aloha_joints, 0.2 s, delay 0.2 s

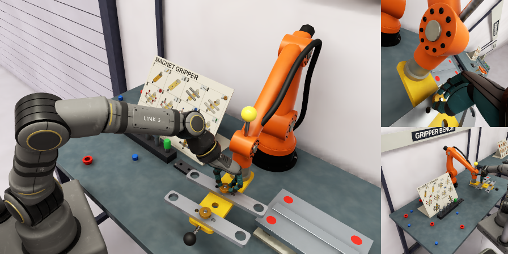R joints -116 -18 -124 105 -53 44 67, 504 -172 171, 0 0 -100, 67 -74 0, 16, tips 14 22 105, 20 48 105, 3 52 105. Torso joints 553. Base. Camera 123 -597 782, 42 68 -60, 86 -52 1
[-2.019, -0.315, -2.172, 1.828, -0.933, 0.766, 1.165, 0.20, 0.014, 0.022, 0.105, 0.020, 0.048, 0.105, 0.003, 0.052, 0.105, 0.553, 0.000, 0.000, 0.000]

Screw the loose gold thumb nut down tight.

[-2.019, -0.316, -2.176, 1.837, -0.938, 0.765, 1.172, 0.49, 0.013, 0.010, 0.104, 0.018, 0.065, 0.105, 0.003, 0.066, 0.105, 0.553, 0.000, 0.000, 0.000]
